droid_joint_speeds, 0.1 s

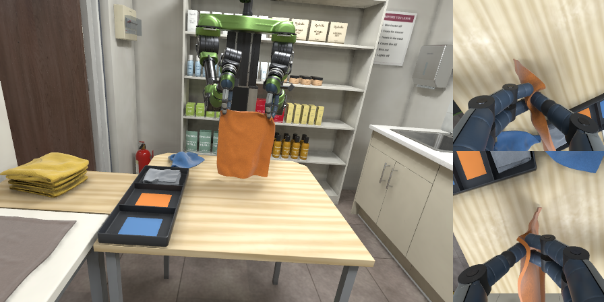R joints -16 35 105 -18 -92 -165, 671 -99 311, 18 -2 -98, -97 14 -18, 0, tips 0 -10 145, 12 4 146, -12 4 147. L joints -11 37 101 9 -89 167, 691 86 312, 17 -2 -98, 88 -45 16, 0, tips 0 10 146, 12 -3 145, -12 -5 147. Torso joints 646. Base. Camera 1779 -117 534, -94 3 -34, 1 100 8

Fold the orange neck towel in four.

[0.00, 0.00, 0.00, 0.00, 0.00, 0.00, 1.00, 0.000, 0.000, 0.000, 0.000, 0.000, 0.000, 0.000, 0.000, 0.000, 0.00, 0.00, 0.00, 0.00, 0.00, 0.00, 1.00, 0.000, 0.000, 0.000, 0.000, 0.000, 0.000, 0.000, 0.000, 0.000, 0.000, 0.000, 0.000, 0.00]
